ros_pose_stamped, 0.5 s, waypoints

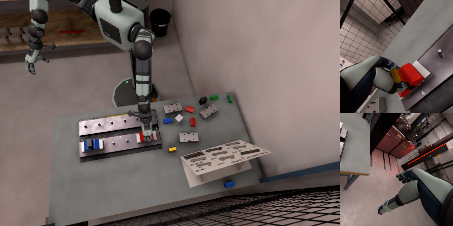R 539 -158 1178, 0 0 -100, 100 0 0, 81, tips 13 -10 103, 18 89 104, 3 90 105, -11 90 102. L 476 509 1001, -1 -2 -100, -70 -72 2, 38, tips 13 -14 104, 17 -65 105, 3 -65 106, -11 -58 103. Base. Camera 753 757 2129, -38 -17 -91, -55 83 8
right_pose: {position: {x: 0.5390, y: -0.1582, z: 1.1782}, orientation: {x: -0.707, y: -0.707, z: 0.001, w: 0.000}}
right_gripper: {position: 0.0806}
right_thumb: {thumb_x: 0.0125, thumb_y: -0.0103, thumb_z: 0.1033}
right_index: {index_x: 0.0177, index_y: 0.0890, index_z: 0.1043}
right_middle: {middle_x: 0.0033, middle_y: 0.0896, middle_z: 0.1053}
right_ring: {ring_x: -0.0105, ring_y: 0.0899, ring_z: 0.1022}
left_pose: {position: {x: 0.4760, y: 0.5086, z: 1.0008}, orientation: {x: 0.926, y: -0.377, z: -0.002, w: 0.009}}
left_gripper: {position: 0.0384}
left_thumb: {thumb_x: 0.0125, thumb_y: -0.0138, thumb_z: 0.1042}
left_index: {index_x: 0.0172, index_y: -0.0646, index_z: 0.1054}
left_middle: {middle_x: 0.0028, middle_y: -0.0650, middle_z: 0.1057}
left_ring: {ring_x: -0.0106, ring_y: -0.0579, ring_z: 0.1025}
base: {forward: 0.0000, left: 0.0000, turn_left: 0.000}

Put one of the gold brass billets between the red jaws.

right_pose: {position: {x: 0.5389, y: -0.1586, z: 1.1782}, orientation: {x: -0.707, y: -0.707, z: 0.001, w: 0.001}}
left_pose: {position: {x: 0.4754, y: 0.5073, z: 1.0006}, orientation: {x: 0.926, y: -0.377, z: -0.002, w: 0.009}}
left_gripper: {position: 0.0434}
left_thumb: {thumb_x: 0.0121, thumb_y: -0.0106, thumb_z: 0.1044}
left_index: {index_x: 0.0172, index_y: -0.0674, index_z: 0.1055}
left_middle: {middle_x: 0.0027, middle_y: -0.0676, middle_z: 0.1059}
left_ring: {ring_x: -0.0106, ring_y: -0.0605, ring_z: 0.1026}
